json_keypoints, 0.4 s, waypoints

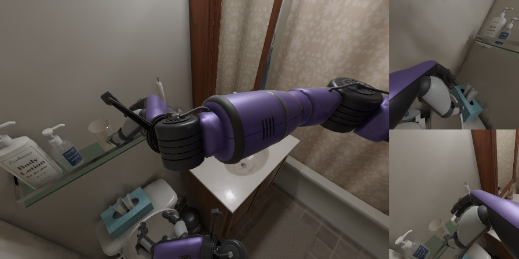R 990 166 607, 67 47 -57, 55 -83 -4, 88, tips 27 24 218, 41 139 219, 11 139 219, -17 71 116, -37 69 104. L 818 232 216, 88 -4 -47, -11 -99 -11, 70, tips 27 -34 218, 42 -130 220, 11 -130 219, -17 -70 116, -37 -68 104. Camera 510 261 1003, 55 -46 -70, -66 -75 -2
{"right": {"points": [909.3, 108.8, 674.9, 960.2, 210.8, 608.9, 1020.3, 120.6, 605.0], "thumb": [26.6, 24.4, 217.9], "index": [41.5, 139.2, 219.2], "middle": [10.7, 138.9, 219.1], "ring": [-17.2, 70.6, 115.6], "little": [-37.4, 68.5, 104.3]}, "left": {"points": [712.1, 237.5, 272.5, 812.8, 187.9, 210.7, 822.4, 276.7, 220.3], "thumb": [26.8, -33.9, 217.6], "index": [41.7, -130.0, 219.7], "middle": [11.0, -129.9, 219.1], "ring": [-17.0, -70.3, 115.6], "little": [-36.9, -68.4, 103.9]}}

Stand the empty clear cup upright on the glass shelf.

{"right": {"points": [866.1, 84.9, 685.3, 914.7, 186.6, 617.0, 975.6, 96.2, 612.9], "thumb": [26.3, 24.2, 217.1], "index": [41.4, 139.3, 219.0], "ring": [-17.3, 70.6, 115.6], "little": [-36.5, 68.7, 103.6]}, "left": {"points": [711.7, 237.7, 271.3, 812.4, 188.3, 209.3, 821.8, 276.9, 218.9], "thumb": [26.8, -34.0, 217.6], "middle": [11.0, -129.6, 219.8], "ring": [-17.1, -70.3, 115.7], "little": [-36.7, -68.6, 103.4]}}
